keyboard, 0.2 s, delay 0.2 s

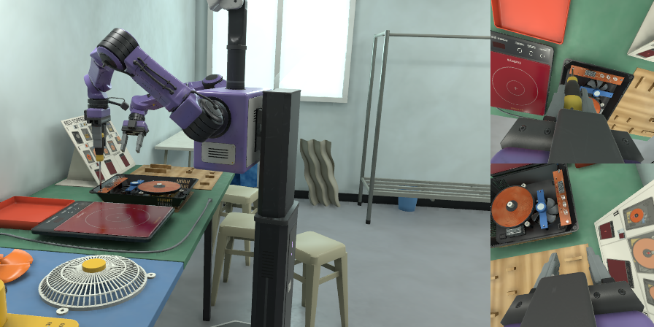R -468 369 1843, -7 82 -57, -99 0 11, 54. L -494 290 1529, -1 100 0, 5 0 100, 29. Base. Camera 510, 1 22 98, 100 -4 0

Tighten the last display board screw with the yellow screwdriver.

L> f5 q1 x29
